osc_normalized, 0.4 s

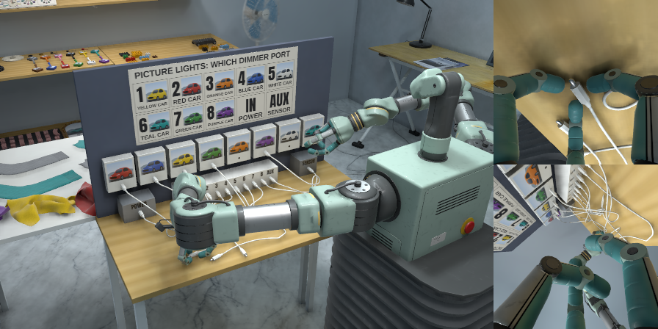R 496 -1 224, 40 80 -46, -90 23 -38, 31, tips 0 29 103, 18 11 146, -19 10 146. L 421 466 0, 0 0 -100, 100 7 0, 28, tips 0 22 132, 19 -11 132, -19 -11 132. Base. Camera -650 927 924, 76 -46 -47, -51 -86 0

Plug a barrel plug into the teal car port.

[0.000, 0.000, 0.000, 0.000, 0.000, 0.000, 0.56, 0.000, 0.000, 0.000, 0.000, 0.000, 0.000, 0.000, 0.000, 0.000, 0.004, -0.001, -0.005, 0.000, 0.000, 0.000, 0.74, 0.000, -0.037, 0.002, -0.025, 0.013, 0.000, 0.027, 0.019, -0.002, 0.000, 0.000, 0.000]
